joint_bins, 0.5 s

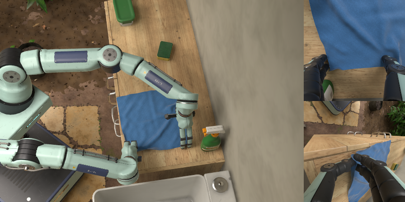R joints -34 90 -21 33 -113 -88 93, 605 300 850, -32 49 -81, -55 61 58, 0, tips 0 -8 177, 15 6 179, -15 6 178. L joints 43 73 64 46 -111 101 -75, 720 526 840, 0 0 -100, -73 68 0, 152, tips 0 91 177, 15 -89 178, -15 -89 178. Torso joints 528. Camera 1002 -119 2509, -25 36 -90, 81 59 1

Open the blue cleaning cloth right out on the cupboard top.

137 152 124 72 139 98 160 0 128 128 128 128 128 128 128 128 128 114 134 122 94 130 133 107 238 128 128 128 128 128 128 128 128 128 128
